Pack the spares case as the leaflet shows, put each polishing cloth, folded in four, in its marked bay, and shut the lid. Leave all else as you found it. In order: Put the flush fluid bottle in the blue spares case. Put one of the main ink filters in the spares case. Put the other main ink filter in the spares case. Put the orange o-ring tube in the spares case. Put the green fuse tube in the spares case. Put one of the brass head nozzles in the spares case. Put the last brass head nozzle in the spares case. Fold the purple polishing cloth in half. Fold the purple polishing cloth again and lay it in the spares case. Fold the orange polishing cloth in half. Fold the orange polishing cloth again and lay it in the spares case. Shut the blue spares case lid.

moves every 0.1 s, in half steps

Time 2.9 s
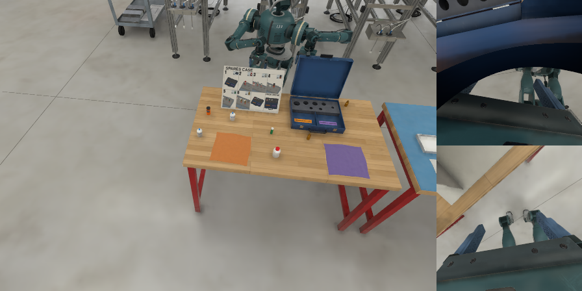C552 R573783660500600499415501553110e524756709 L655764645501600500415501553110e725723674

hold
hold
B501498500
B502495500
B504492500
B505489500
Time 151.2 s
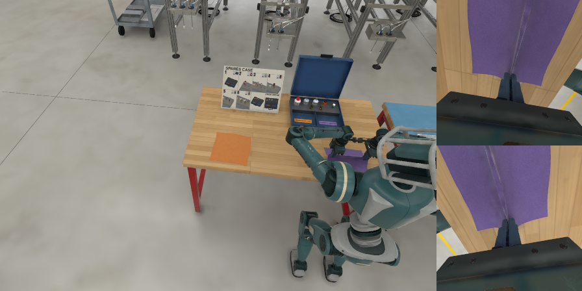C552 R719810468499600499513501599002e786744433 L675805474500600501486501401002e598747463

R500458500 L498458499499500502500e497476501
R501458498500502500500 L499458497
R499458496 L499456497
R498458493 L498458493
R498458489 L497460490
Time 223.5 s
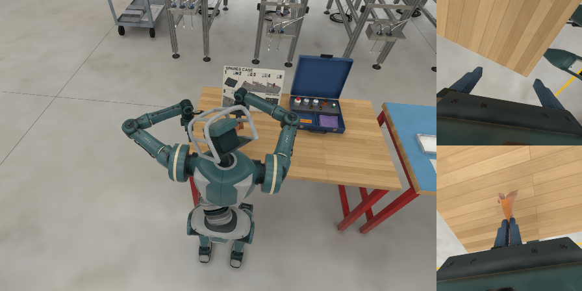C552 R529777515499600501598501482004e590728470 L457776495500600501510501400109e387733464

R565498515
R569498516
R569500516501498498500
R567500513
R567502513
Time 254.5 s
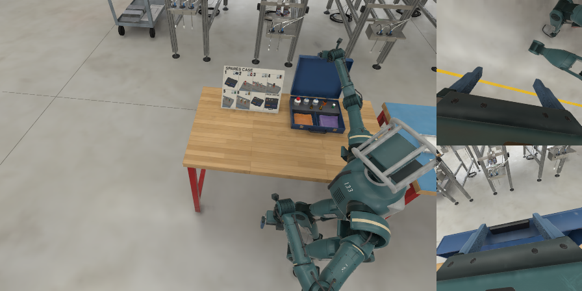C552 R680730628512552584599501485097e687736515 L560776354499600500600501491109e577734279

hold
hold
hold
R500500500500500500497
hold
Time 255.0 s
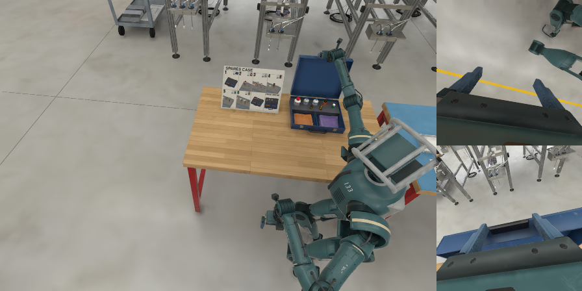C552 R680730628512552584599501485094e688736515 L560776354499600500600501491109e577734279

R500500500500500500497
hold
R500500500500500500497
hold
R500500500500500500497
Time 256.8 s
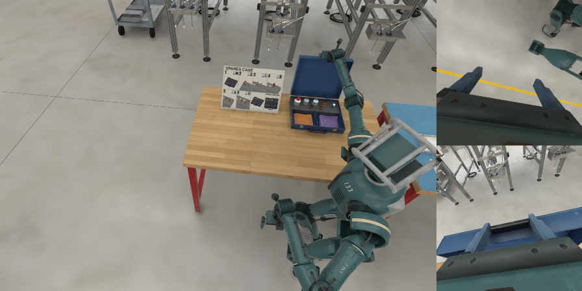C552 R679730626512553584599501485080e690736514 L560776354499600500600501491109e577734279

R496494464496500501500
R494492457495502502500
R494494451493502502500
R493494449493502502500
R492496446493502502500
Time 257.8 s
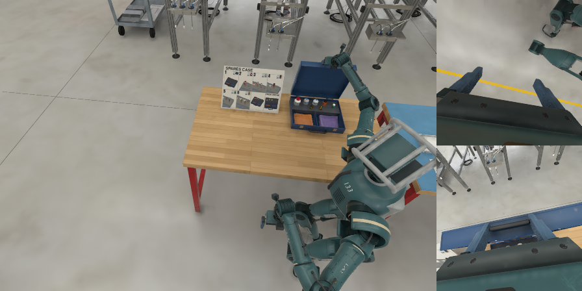C552 R676729601511562578599501486080e709736507 L560776354499600500600501491109e577733279

R491508448493502502500
R491508448493502502500
R491512448493502502500
R491514448491502501500
R491516448491502501500
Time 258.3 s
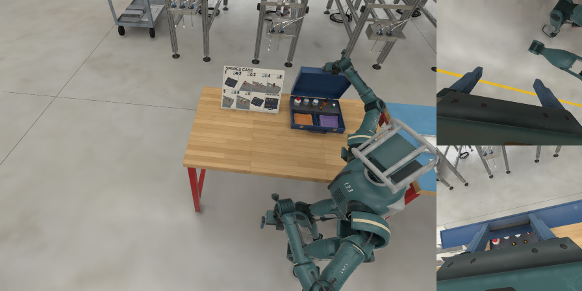C552 R674732587510566574599501485080e715736503 L560776354499600500600501491109e577733279

R490516450491500501500
R491518454
R490518456494500500500
R490516462494500500500
R492514469494500500500
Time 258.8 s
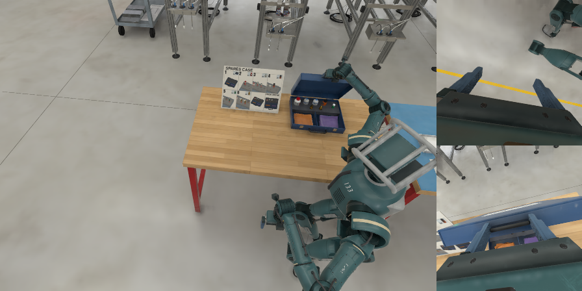C552 R672737575510570571599502485080e720736500 L560776354499600500600501491109e577733279

R492512474494500500500
R493510478e502508501
R495506485
R495502490
hold
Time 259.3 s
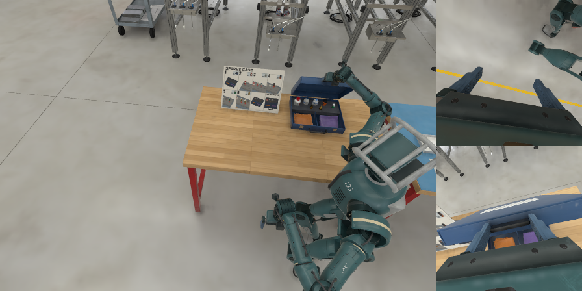C552 R671739570510572569599502484080e722737499 L560776354499600500600501491109e577732279

R496498499498500499500
hold
hold
R498500495
R497502490498498499500
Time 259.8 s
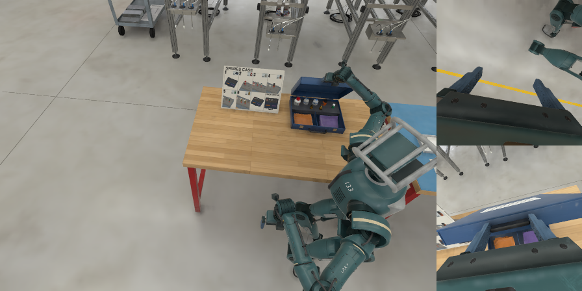C552 R671740569509572569599502484080e722737499 L560776354499600500600501491109e577732279

R495506485496498499500
R494508481
R494512476496500499500
R493516472496500501500
R491522465494500500500
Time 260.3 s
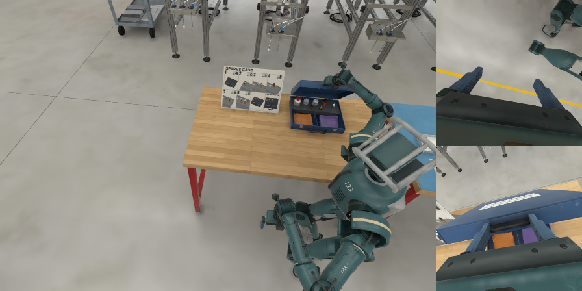C552 R670743564509574567599502485080e724738497 L560776354499600500600501491109e577732279

R492526463494500500500e513494488
R493528461494500500500e517486483
R493530461494500500500
R492532463493500502500
R492534463491500501500
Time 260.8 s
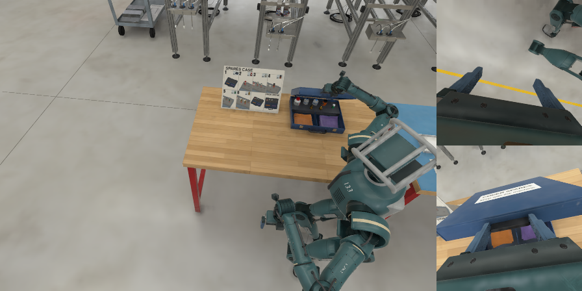C552 R669751554508577563599501485080e728736493 L560776354499600500600501491109e577733279

R492536463
R494536464493500502500
R495538466491500501500
R494538468491500501500
R496540469493500502500
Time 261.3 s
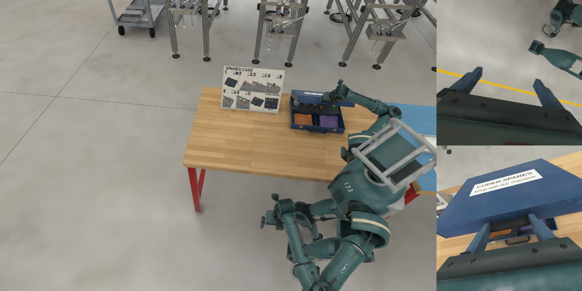C552 R667761546508581558599501485080e731737490 L560776354499600500600501491109e577733279

R496540471493500502500
R497542473493500502500
R497544473493500502500
R496544475493500502500e506508494
R498544476493500502500
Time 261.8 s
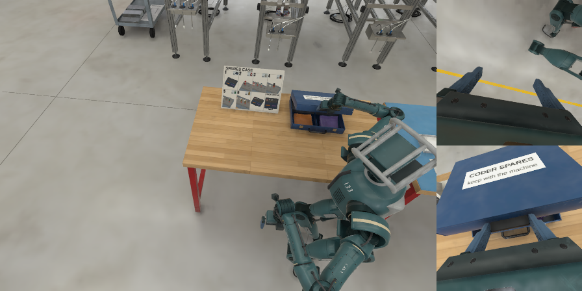C552 R666773539507584554599501485080e733738487 L560776354499600500600501491109e577732279

R497546478493500502500
R497546478491500501500
R498544480491500501500
R500544483493500502500
R498540487494500500500
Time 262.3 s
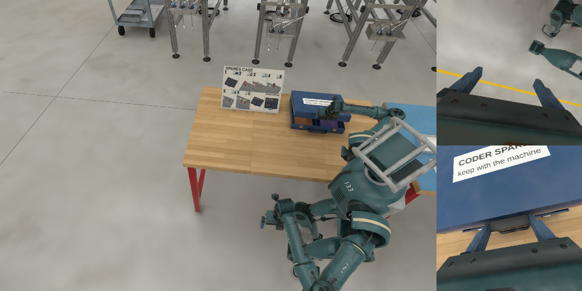C552 R666785534507587549599501485080e734737486 L560776354499600500600501491109e577732279

R500536489494500500500e499506502
R499530491496500501500
R501528492496500501500
R500522494496500501500
R500518494496500501500
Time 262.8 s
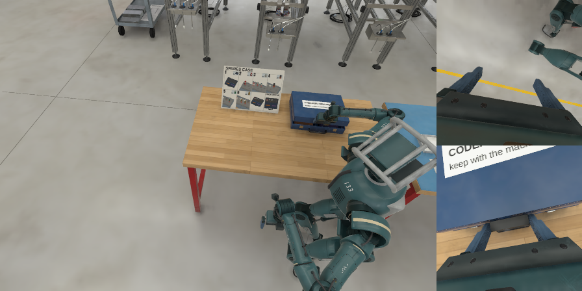C552 R665795531506589546599501485080e734738486 L560776354499600500600501491109e577732279

R499512496
R499508496
hold
hold
hold
R501500496
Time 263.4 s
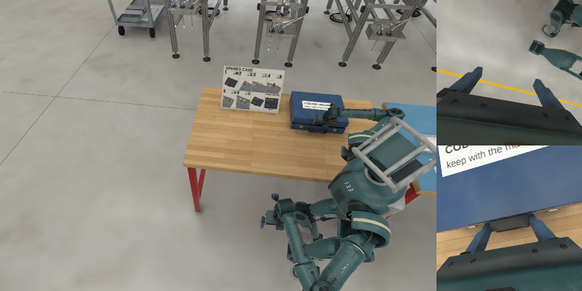C552 R665797531506589545599501485080e734738487 L560776354499600500600501491109e577732279

R499502496
R499506496
R499508496
R499510496
R499508496
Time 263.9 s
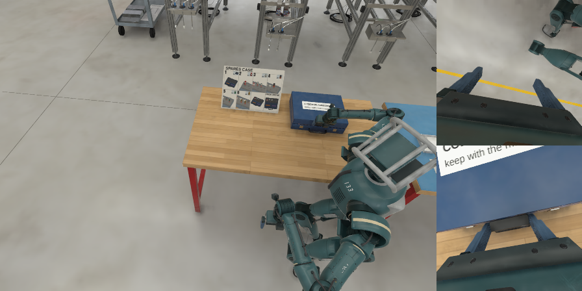C552 R665799531506589545599501485080e734737487 L560776354499600500600501491109e577732279

R499506496
R499506496
R499504496
R499502496
R499504496
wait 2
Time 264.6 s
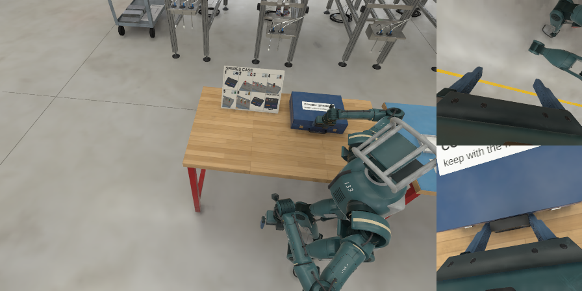C552 R665801531506589545599501485080e734737487 L560776354499600500600501491109e577732279

R499504496498502499512
R499502496497502501520
hold
hold
hold
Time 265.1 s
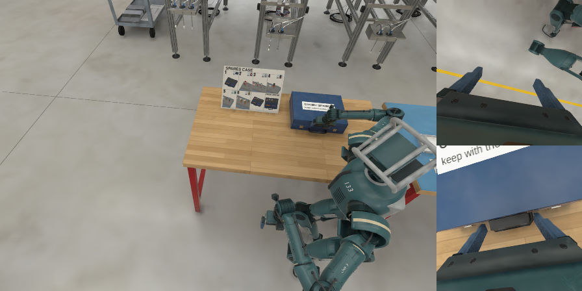C552 R665801530506589544599501484100e734737487 L560776354499600500600501491109e577732279

R500498500498500499500
R501488498496500501500
R499476496493500502505
R500462494489500500500e504506495
R501452492485500501500e503510499 Le500502500
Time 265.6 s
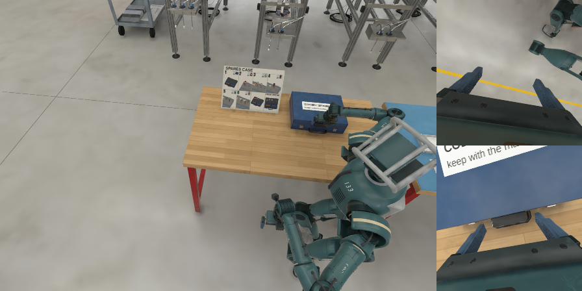C552 R665795529505592538599501484105e734738486 L560776354499600500600501491109e577732279

R503444492482500502500
R503442491484500503503
R503440491484500503500
R503440491484500503500
R503444491485500501500
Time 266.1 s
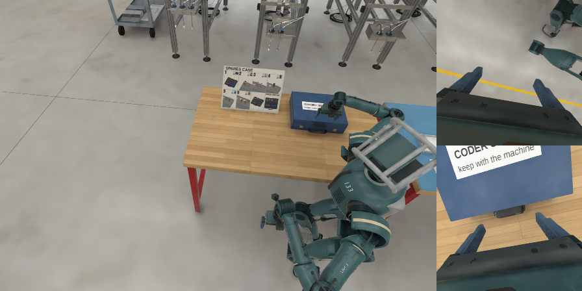C552 R666779526502597524599501484108e734738487 L560776354499600500600501491109e577732279

R503450491487500502500e494480506 Le500502500
R502458494489500502500e495468502
R501464496489500500500e497466501
R501474496491500501500e498474499
R501482496e499480497
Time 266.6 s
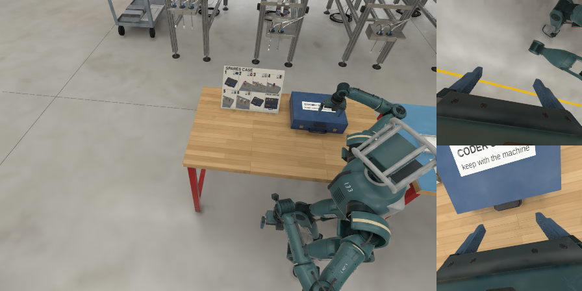C552 R666770524501599515599501484108e733732488 L560776354499600500600501491109e577733279

R503490499e502484494
Re502484494
hold
hold
hold
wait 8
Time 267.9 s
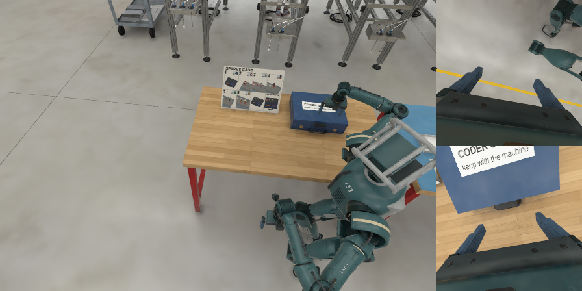C552 R667769524501599515599501484108e733729487 L560776354499600500600501491109e577733279

R500498500498500499500
hold
hold
hold
hold
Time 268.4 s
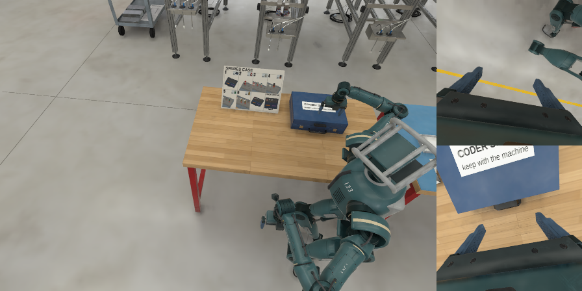C552 R667769524501599514599501484108e733729487 L560776354499600500600501491109e577733279

done
